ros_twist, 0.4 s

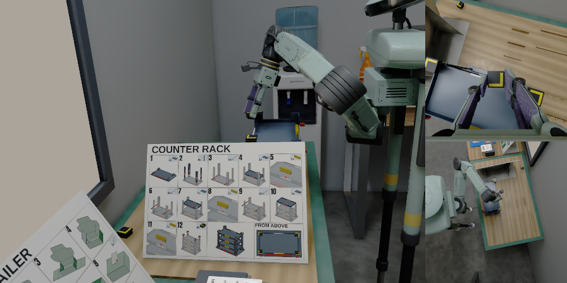R 586 12 279, 36 15 -92, 29 -96 -5, 33. Base. Camera 458 1263 627, 20 -92 -33, -98 -19 -7

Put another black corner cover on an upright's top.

twist: {linear: {x: -0.209, y: -0.140, z: 0.023}, angular: {x: 0.16, y: 0.02, z: -0.34}}
gripper: {position: 0.000}
cmd_vel: {linear: {x: 0.000, y: 0.000}, angular: {z: 0.000}}
